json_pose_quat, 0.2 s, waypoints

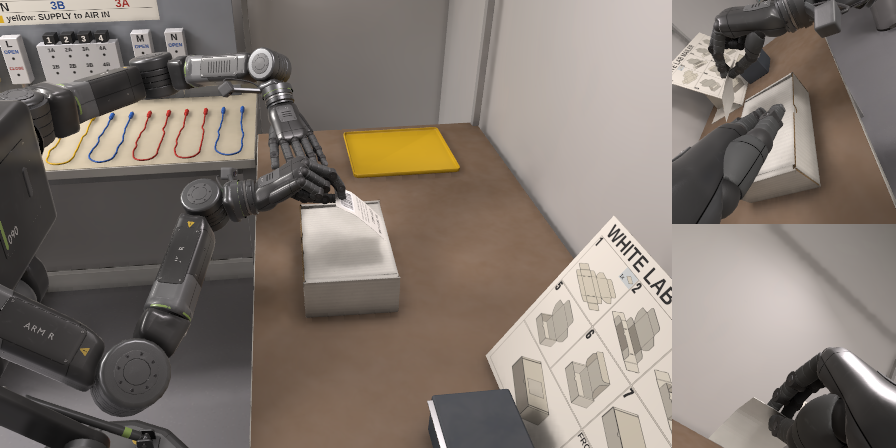R 605 26 200, 88 2 -47, 47 1 88, 0, tips 15 40 124, 24 52 125, 6 51 125, -10 42 58, -22 41 53. L 517 238 130, 4 -10 -99, -32 94 -10, 31, tips 55 -104 75, 27 -145 95, 4 -153 102, -18 -145 98, -40 -124 85. Base. Camera 553 -842 720, 5 83 -56, 100 -7 -1
{"right": {"position": [0.605, 0.026, 0.200], "rotation": [0.360, 0.600, 0.613, 0.366], "gripper": 0.000, "thumb": [0.015, 0.040, 0.124], "index": [0.024, 0.052, 0.125], "middle": [0.006, 0.051, 0.125], "ring": [-0.010, 0.042, 0.058], "little": [-0.022, 0.041, 0.053]}, "left": {"position": [0.517, 0.238, 0.130], "rotation": [0.010, -0.165, 0.985, -0.052], "gripper": 0.031, "thumb": [0.055, -0.104, 0.075], "index": [0.027, -0.145, 0.095], "middle": [0.004, -0.153, 0.102], "ring": [-0.018, -0.145, 0.098], "little": [-0.040, -0.124, 0.085]}, "base": [0.000, 0.000, 0.000]}

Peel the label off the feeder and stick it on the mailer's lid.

{"right": {"position": [0.600, 0.049, 0.200], "rotation": [0.360, 0.600, 0.614, 0.366], "thumb": [0.016, 0.046, 0.122], "index": [0.022, 0.049, 0.124], "middle": [0.006, 0.048, 0.123], "ring": [-0.011, 0.042, 0.057], "little": [-0.021, 0.040, 0.053]}, "left": {"position": [0.517, 0.238, 0.131], "rotation": [0.011, -0.165, 0.985, -0.051], "little": [-0.040, -0.125, 0.084]}}
